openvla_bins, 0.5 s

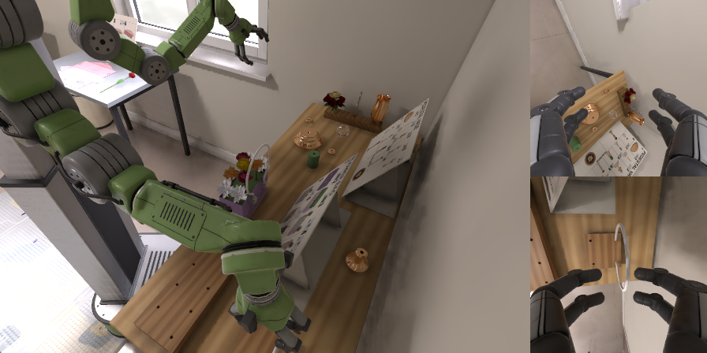R 11 285 528, 11 76 64, 85 25 -45, 40, tips 18 -28 131, 18 27 131, -18 28 131, -18 -28 131. L -39 -520 1152, 50 24 83, 58 -80 -12, 95, tips 18 56 147, 18 -55 147, -18 -55 147, -18 56 147. Base. Camera 1535, 2 -71 -70

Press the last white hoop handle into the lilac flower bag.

130 126 129 128 128 128 81 128 128 128 128 128 128 128 128 128 128 128 128 128 128 128 128 128 128 193 128 128 128 128 128 128 128 128 128 128 128 128 128 128 128
